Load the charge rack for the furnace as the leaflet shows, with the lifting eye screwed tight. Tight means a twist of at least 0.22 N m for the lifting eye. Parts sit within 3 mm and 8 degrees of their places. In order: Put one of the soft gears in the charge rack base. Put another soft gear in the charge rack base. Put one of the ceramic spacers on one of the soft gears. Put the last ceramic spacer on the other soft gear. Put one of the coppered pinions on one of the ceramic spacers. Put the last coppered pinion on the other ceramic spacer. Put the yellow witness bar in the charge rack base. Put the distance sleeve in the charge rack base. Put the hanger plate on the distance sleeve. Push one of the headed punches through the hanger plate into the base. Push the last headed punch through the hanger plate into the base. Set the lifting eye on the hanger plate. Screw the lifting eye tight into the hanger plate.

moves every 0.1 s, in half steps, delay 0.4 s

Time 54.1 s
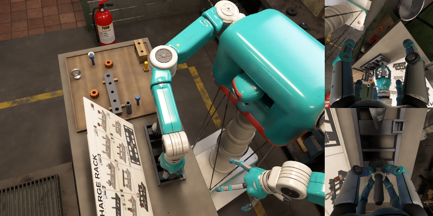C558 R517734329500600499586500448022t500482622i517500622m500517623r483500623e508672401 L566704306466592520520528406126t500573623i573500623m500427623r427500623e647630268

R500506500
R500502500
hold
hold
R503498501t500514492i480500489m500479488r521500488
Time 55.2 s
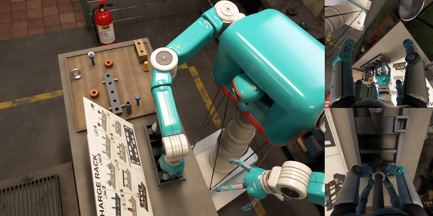C558 R517738329500600499586499448025t500481623i519500623m500519623r481500623e508675400 L566704306466592520520528406126t500573623i573500623m500427623r427500623e647630268

Ri514500500m500514500r486500500
Rt500492500i515500500m500515500r486500500
Ri511500500m500511500r489500500
Ri502500500m500502500r496500500
R501484502i497500500m500497500r502500500
R501470502r504500500
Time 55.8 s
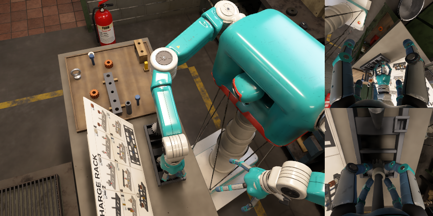C558 R517738329500600499586499448048t500470623i531500623m500531623r469500623e508675400 L566704306466592520520528406126t500573623i573500623m500427623r427500623e647630268

R501450502501500502500
R504434502
R503414501
R499402503t500500501
R492402514502500499500i500500501
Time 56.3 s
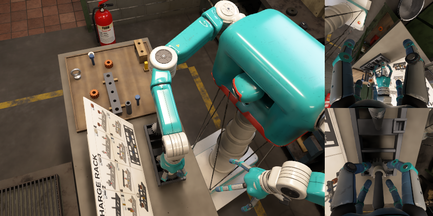C558 R517735329500600499586500448050t500469623i532500623m500532623r467500623e508673401 L566704306466592520520528406126t500573623i573500623m500427623r427500623e647630268

R483416531
R468442553
R454470573500498500500
R447492584
R447498584
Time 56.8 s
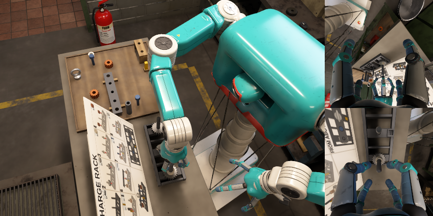C558 R516712331500600500586500448050t500469623i532500623m500532623r468500623e506661402 L567704306466592520520528406126t500573623i573500623m500427623r427500623e647630268

R447500584
R448500586500498500500
R448502586
R447504584
R447502584
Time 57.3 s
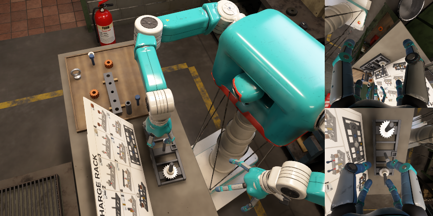C558 R503707350500600500586500449050t500469623i532500623m500532623r468500623e494657420 L566704306466592520519528406126t500573623i573500623m500427623r427500623e647630268

R450500585
R451498584502498499500
R449496583
R450498585
R451500586
